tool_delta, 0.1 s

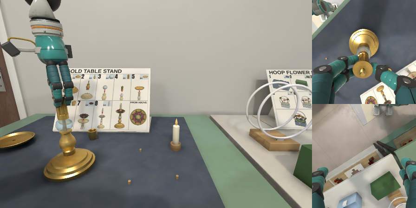R 422 -19 19, 0 100 0, -85 0 52, 126, tips 0 -75 146, 12 74 147, -12 74 147. L -245 87 366, 1 100 0, -72 1 70, 16, tips 0 17 144, 12 -17 146, -12 -15 146. Base. Camera 294, 0 26 96, 100 0 0

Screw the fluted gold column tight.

R500500500m500500500 L499500501500500557485t500490496i500510497m500508497 B500500500
